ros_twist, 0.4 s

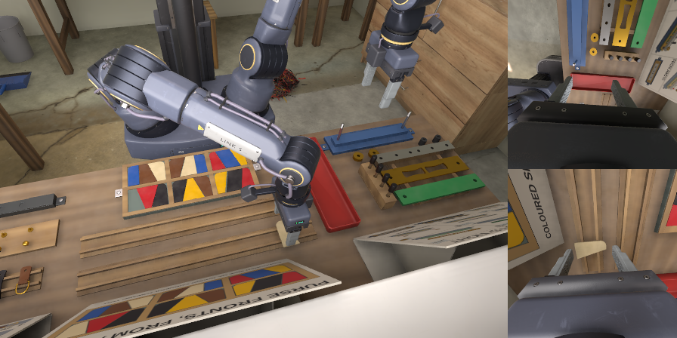R 520 129 37, 0 0 -100, -100 0 0, 75. L 339 392 232, 0 0 -100, 100 0 0, 75. Camera 847 -46 674, -61 18 -77, 26 97 2

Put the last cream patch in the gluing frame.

right_twist: {linear: {x: 0.006, y: 0.007, z: -0.041}, angular: {x: 0.00, y: 0.00, z: 0.00}}
right_gripper: {position: 0.075}
left_twist: {linear: {x: 0.000, y: 0.000, z: 0.000}, angular: {x: 0.00, y: 0.00, z: 0.00}}
left_gripper: {position: 0.075}
